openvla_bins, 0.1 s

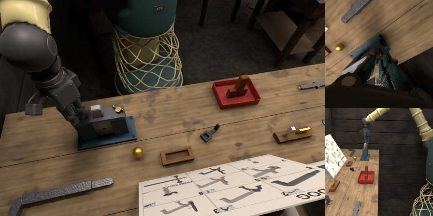R -241 17 561, 0 55 84, -78 -52 34, 12. Base. Camera 629, 1 -54 -84

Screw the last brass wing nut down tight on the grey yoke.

128 128 128 128 153 166 0 128 128 128
